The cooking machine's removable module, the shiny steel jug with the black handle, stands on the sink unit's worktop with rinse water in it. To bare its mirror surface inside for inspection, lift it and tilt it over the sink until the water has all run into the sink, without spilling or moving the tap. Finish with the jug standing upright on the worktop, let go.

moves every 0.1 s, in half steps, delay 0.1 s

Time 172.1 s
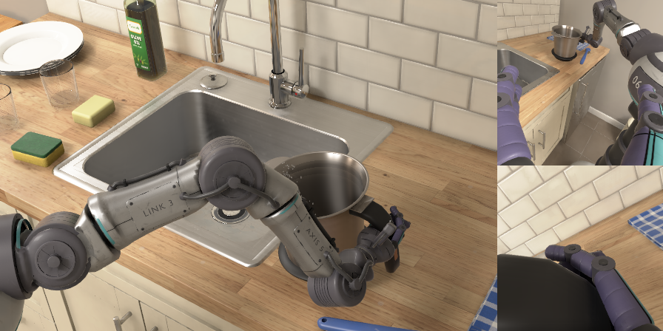C536 R540695477565500576570540441000t500512586i508483587m492487589e480652455 L345652502598507484485489402083t500550596i508451597m492451597e293631457

R498518499
R498516499501500504500e502516507
R498516499499500504500e499512508
R498514499499500502500e503510497
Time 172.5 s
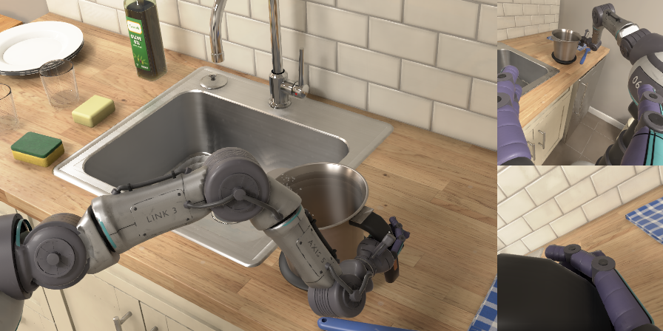C536 R540700477565500576571538440000t500512587i508483587m492487588e480656455 L345652502598507484485489402083t500550596i508451597m492451597e293631457

R498512499499500502500
R498514499497500501500m500487490
R497514501497500501500
R498512499497500501500
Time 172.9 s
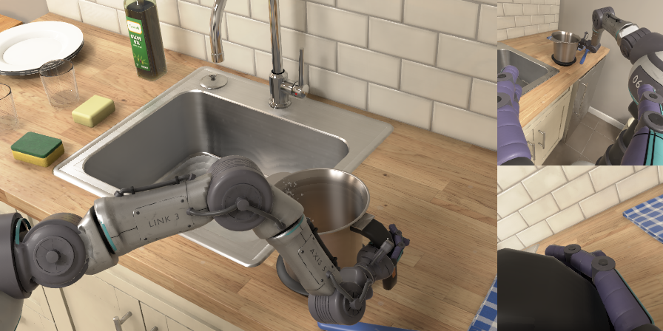C536 R540703477565500576571535439000t500512587i508483587m492485588e481658453 L345652502598507484485489402083t500550596i508451597m492451597e293631457

R498508499496500499500
R498508499496500499500t500508493m500490491
R498508499496500499500
R498506499497498497500t500507494
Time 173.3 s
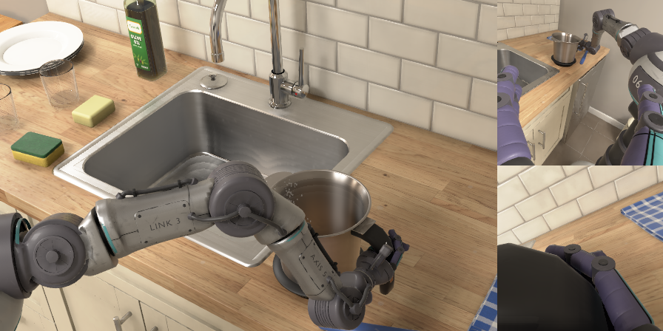C536 R540705477565501576572532438000t500513586i508483587m492484588e482659452 L345652502598507484485490402083t500550596i508451597m492451597e293631457

hold
hold
Rt500505496i500495496m500493494
Rt500502499i500498499m500497498
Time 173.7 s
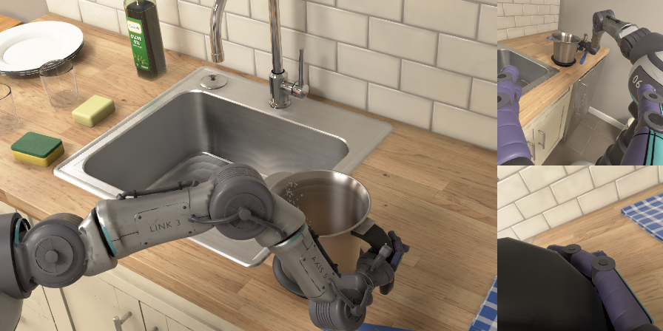C536 R540706477564501577573530439000t500513586i508483587m492484587e482660452 L345652502598507484485490402083t500550596i508451597m492451597e293631457

Rt500499500i500501500m500501500
hold
R500502500500502500500t500500499m500500499
Rt500500499i500501499m500500499
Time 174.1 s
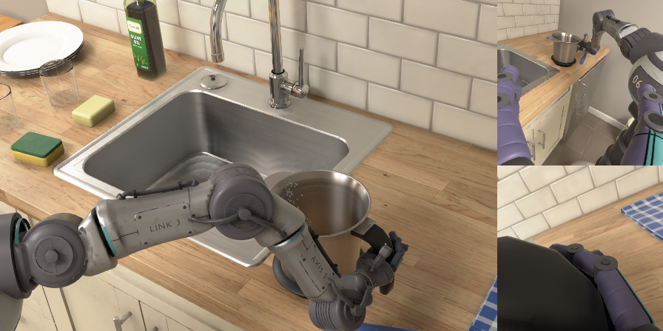C536 R540706477564501577573530439000t500511587i508484588m492486588e482660452 L345652502598507484485490402083t500550596i508451597m492451597e293631457

Rt500495503i500507503m500507503
Rt500489506i500515507m500517507
Rt500483508i500519507m500526508
Rt500479508i500523507m500523507
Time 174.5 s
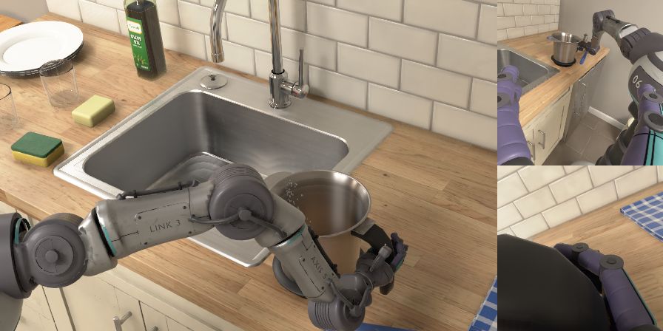C536 R540706477565501576573530438000t500509588i508490590m492493591e482660452 L345652502598507484485490402083t500550596i508451597m492451597e293631457

Rt500477508i500525507m500523506
Rt500477506i500524505m500519504
R497498497t500474504i500525503m500522502
R488498485t500478501i500521501m500519501
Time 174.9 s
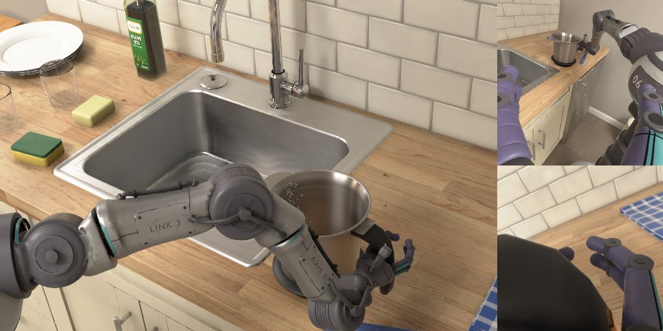C536 R540706477565501576573530438016t500487596i508513596m492515597e482660452 L345652502598507484485490402083t500550596i508451597m492451597e293631457

R477498473t500481500i500518500m500518500
R467498461t500488499i500513500
R458496450
R451490441
